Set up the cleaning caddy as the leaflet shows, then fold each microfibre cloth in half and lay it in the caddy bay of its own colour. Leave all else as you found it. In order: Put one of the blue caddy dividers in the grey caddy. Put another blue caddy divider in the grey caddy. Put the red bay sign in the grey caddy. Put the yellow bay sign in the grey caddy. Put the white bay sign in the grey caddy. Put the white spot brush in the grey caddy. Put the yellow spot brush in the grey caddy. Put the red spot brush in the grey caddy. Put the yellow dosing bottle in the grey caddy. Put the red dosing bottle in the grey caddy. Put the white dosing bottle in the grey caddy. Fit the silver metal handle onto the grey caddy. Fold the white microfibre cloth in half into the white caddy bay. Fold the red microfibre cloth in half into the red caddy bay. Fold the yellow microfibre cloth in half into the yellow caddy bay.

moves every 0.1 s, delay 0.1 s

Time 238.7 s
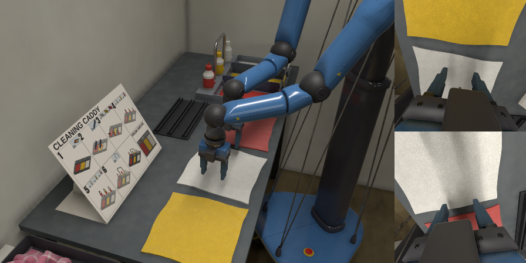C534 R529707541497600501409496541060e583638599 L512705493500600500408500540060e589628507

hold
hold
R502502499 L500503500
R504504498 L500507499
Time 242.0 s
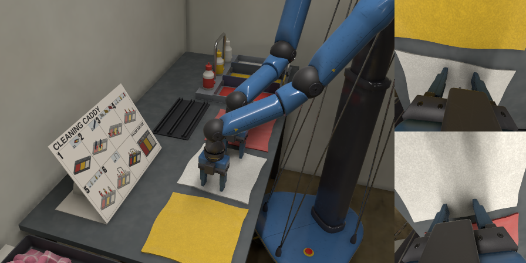C534 R533718538500600500408500540056e583637597 L512718493500600500408500540056e583624506

R500503501500500500497 L500503500500500500497
hold
R500503501500500500497 L500503500500500499497
hold
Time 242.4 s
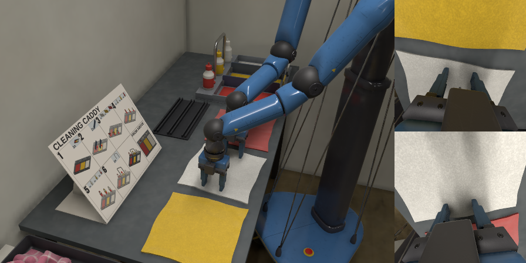C534 R533718538500600500408500540052e583637597 L512718493500600500408500540053e583624506

R499503501501500499497 L501503500501500500497
hold
R500503501500500500497 L501503500500500500497
hold
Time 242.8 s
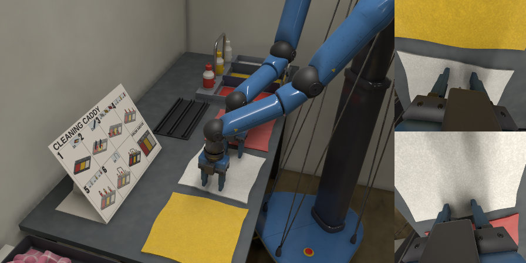C534 R533718539500600500408500540048e582637597 L512718493500600500408500540048e583624506

R500503501500500500497 L500503500500500500497
hold
R500503500501500500497 L500503500500500500497
hold
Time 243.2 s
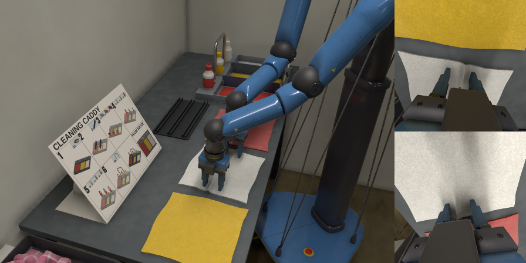C534 R533718539500600500409500540044e583637597 L512718493500600500408500539045e583624506

R500503501500500500497 L500503500500500499497
hold
R500503501500500500497 L501503500500500500497
hold
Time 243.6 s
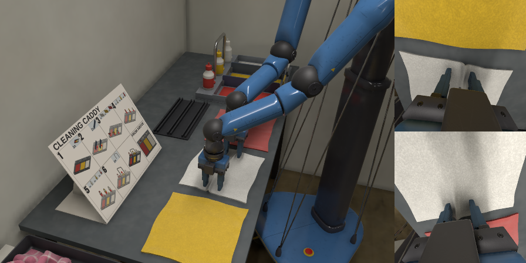C534 R533718538500600500408500540040e583637597 L512718493500600500408500539041e582624506

R500503501501500499497 L501503500500500500497
hold
R500503501500500500497 L501503500500500500497
hold
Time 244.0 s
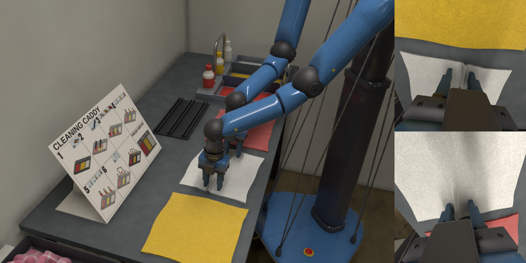C534 R533718538500600500408500540036e582637597 L512718493500600500408500539037e583624506

R500503501500500500497 L500503500500500499497
hold
R500504501501500500497 L500503500500500500497
hold
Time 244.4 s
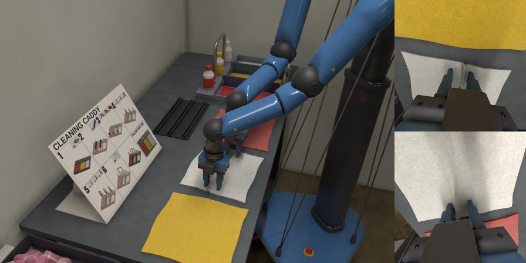C534 R533718539500600500409500540033e583637597 L512718493500600500408500539033e582624506

R501503501500500500497 L501503500500500500497
hold
R500503501500500499497 L501504500501500499497
L501503500
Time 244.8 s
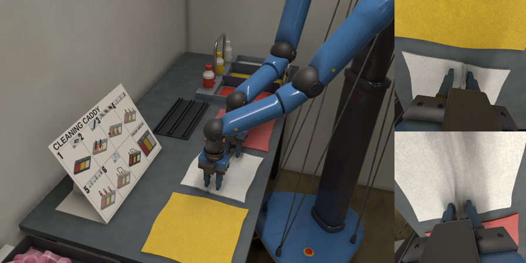C534 R533718538500600499409500540029e583637597 L512718493500600500408500539030e582624506

R500503501501500500497 L501503500500500500497
hold
R500504501500500500497 L501503500500501500497
R500503501
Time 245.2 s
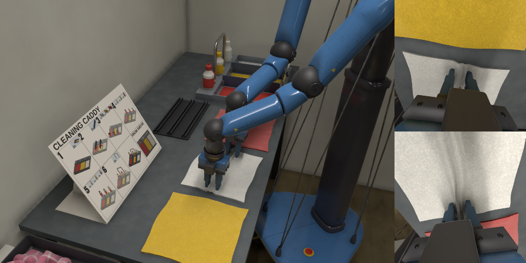C534 R533718538500600500409500540025e583637597 L512718493500600500408500539026e583624506

R500503501501500500497 L500503500500500500497
hold
R500503501500500500497 L500503500500500499497
hold
